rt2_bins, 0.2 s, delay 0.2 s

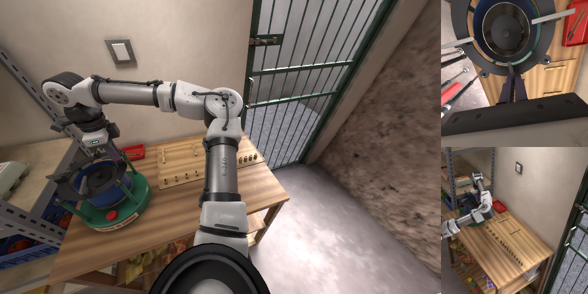R 647 278 257, 1 -1 -100, 97 24 1, 5. Base. Camera 252 -14 617, 72 -12 -68, -16 -99 0

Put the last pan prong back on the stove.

0 128 128 124 128 128 128 255 128 128 128
